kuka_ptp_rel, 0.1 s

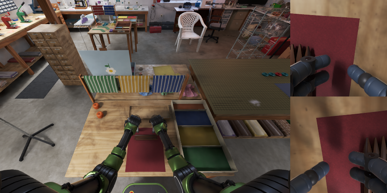R joints -19 9 79 -15 -52 -156, 559 -79 38, -3 0 -100, -100 0 3, 25, tips 0 -21 145, 12 21 146, -12 21 146. L joints -20 10 78 -15 -52 -155, 561 71 37, -3 0 -100, 100 0 -3, 22, tips 0 20 146, 12 -19 147, -12 -19 147. Torso joints 736. Base. Head 0 48. Camera 113 0 941, 67 0 -74, 0 -100 0

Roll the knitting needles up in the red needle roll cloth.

R: GRIP(23.1)
R: SET_thumb({thumb_x 0.0, thumb_y -1.9, thumb_z 1.0})
L: PTP_REL {A1 -0.01, A2 -0.01, A3 -0.05, A4 -0.02, A5 0.06, A6 0.03}
L: GRIP(22.3)
